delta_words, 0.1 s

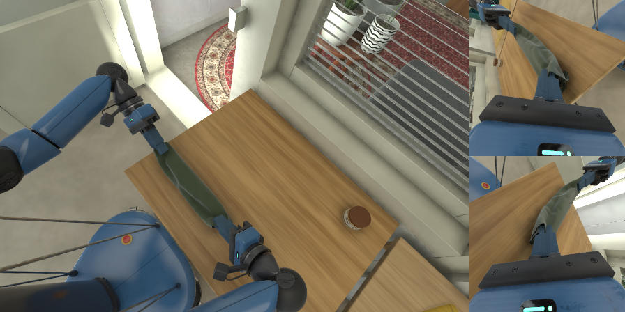R 22 615 109, -55 54 64, -4 -78 62, 2. L -150 615 309, 55 54 -64, -61 78 14, 2. Base. Camera 679, 9 90 43, 100 -9 0

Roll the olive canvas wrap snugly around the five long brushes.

R right 2 down 1 away 1 tipaway 0 open 1 L away 1 tipaway 0 close 1
